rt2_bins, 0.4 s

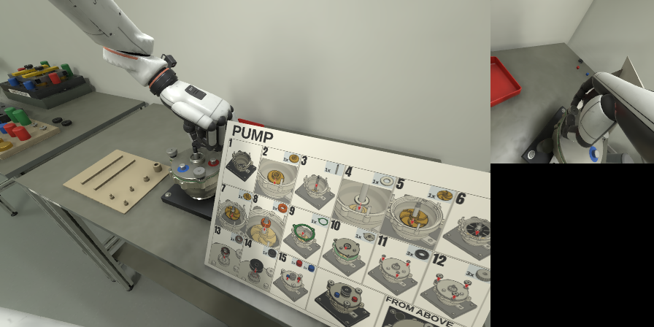R 592 -41 977, 0 -5 -100, -3 -100 5, 7, tips 24 45 154, 26 85 157, 9 61 94, -14 58 84, -30 58 75. Camera 136 -216 1321, 76 17 -63, 18 -98 -5

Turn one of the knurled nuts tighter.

0 128 128 128 128 128 108 255 128 128 128 128 128 128 128 129 125 128 129 125 127 129 126
